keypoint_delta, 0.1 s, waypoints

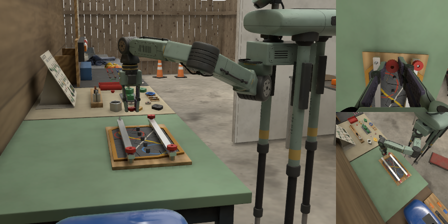R -147 335 1542, 1 100 0, 97 -1 24, 29. Base. Camera 428, 0 22 97, 100 0 0

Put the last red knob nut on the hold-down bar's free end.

R472499471511500491485501504 B500500500
